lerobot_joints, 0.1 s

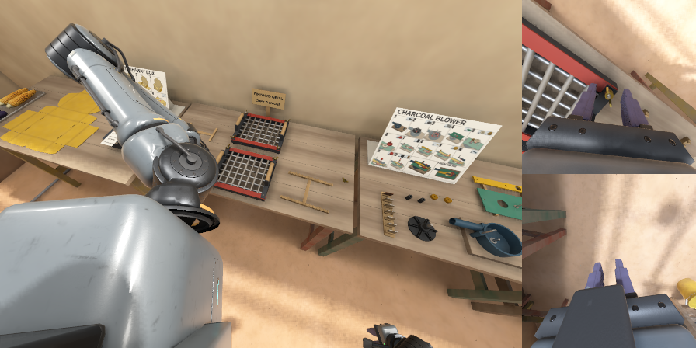R joints 59 10 -80 42 -68 -23 115, 554 -130 771, 0 0 -100, 0 -100 0, 24. L joints 60 135 -134 126 -23 -13 158, -44 511 877, 0 0 -100, -100 -7 0, 44. Torso joints 488. Base. Head 85 58. Camera 166 69 1607, 5 53 -85, 100 -9 0
{"right_j1.pos": 58.6, "right_j2.pos": 10.4, "right_j3.pos": -79.6, "right_j4.pos": 42.3, "right_j5.pos": -68.5, "right_j6.pos": -23.3, "right_j7.pos": 114.5, "right_grip.pos": 25, "left_j1.pos": 60.4, "left_j2.pos": 134.7, "left_j3.pos": -133.9, "left_j4.pos": 126.4, "left_j5.pos": -23.2, "left_j6.pos": -13.3, "left_j7.pos": 158.0, "left_grip.pos": 47, "t1.pos": 488.3, "forward.pos": 0.0, "left.pos": 0.0, "turn_left.pos": 0.0, "pan.pos": 84.9, "tilt.pos": 57.9}

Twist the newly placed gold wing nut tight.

{"right_j1.pos": 58.6, "right_j2.pos": 10.5, "right_j3.pos": -79.6, "right_j4.pos": 42.4, "right_j5.pos": -68.5, "right_j6.pos": -23.3, "right_j7.pos": 114.6, "right_grip.pos": 25, "left_j1.pos": 61.6, "left_j2.pos": 135.6, "left_j3.pos": -133.9, "left_j4.pos": 126.3, "left_j5.pos": -24.5, "left_j6.pos": -13.5, "left_j7.pos": 167.5, "left_grip.pos": 47, "t1.pos": 488.2, "forward.pos": 0.0, "left.pos": 0.0, "turn_left.pos": 0.0, "pan.pos": 84.9, "tilt.pos": 58.0}
